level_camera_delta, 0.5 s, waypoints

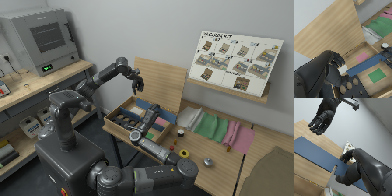R 20 680 756, 55 38 75, 22 -93 31, 50, tips 15 12 124, 24 77 125, 6 77 125, -10 43 56, -22 42 51. L -93 604 876, -3 98 -20, -62 -17 -77, 37, tips 15 -21 124, 21 -73 125, 4 -73 125, -12 -74 122, -27 -76 110. Base. Camera 903, -3 60 80, 100 6 0

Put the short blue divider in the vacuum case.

R463496550519500487485t502534492i499483497m500485496r500500500l501499501 L539504487506498509501t500500500i500500500m500500500r500500500l499501500
